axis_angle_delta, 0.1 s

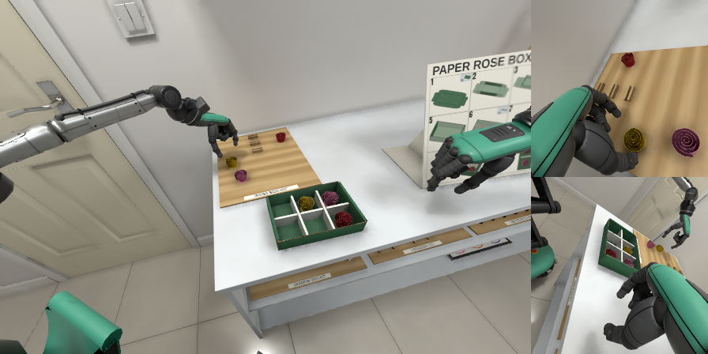R 573 -176 877, -5 13 -99, -31 94 14, 25, tips 14 19 125, 15 75 125, 7 43 74, -10 40 66, -22 40 59. L 605 371 861, -3 -14 -99, -98 21 0, 37, tips 15 -11 125, 15 -82 126, 6 -43 74, -10 -40 66, -21 -39 59. Base. Head 23 29. Camera 194 36 1191, 65 34 -68, 38 -92 -10

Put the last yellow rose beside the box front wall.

right position: 0.0 0.0 0.0; gripper: 2.5; thumb: 0.0 0.0 0.0; index: 0.0 0.0 0.0; middle: -0.1 0.0 0.0; ring: 0.0 0.0 0.0; little: 0.0 0.0 0.0
left position: 0.0 0.0 -0.9; rotation: 0.70 -0.63 0.34 0.1; gripper: 3.7; thumb: 0.0 0.0 0.0; index: 0.0 0.0 0.0; middle: 0.0 0.0 0.0; ring: 0.0 0.0 0.0; little: 0.0 0.0 -0.1
base: 0.0 0.0 0.0
